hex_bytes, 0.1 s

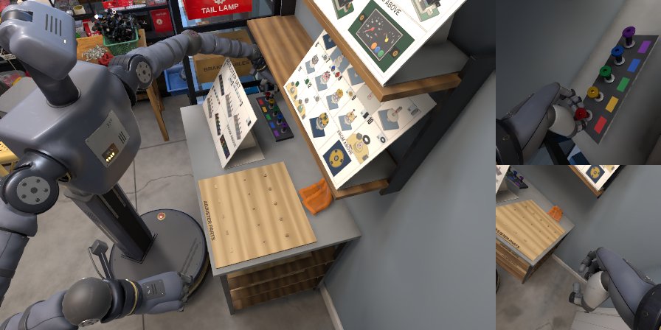R -177 730 165, 0 100 1, 93 0 38, 11, tips 17 28 107, 17 66 108, 6 43 74, -10 40 66, -21 39 60. L 93 1014 1171, -13 99 2, -98 -14 17, 20, tips 15 -29 124, 24 -64 125, 6 -64 125, -10 -43 57, -22 -41 52. Base. Camera 1082, -1 81 58, 100 1 0

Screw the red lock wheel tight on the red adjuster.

800800800800800800E0F8008008008008008008008008008008008008008008008008008008018097C5F217FF83B81B80C7E580E8007E580E801812802800800800800800800
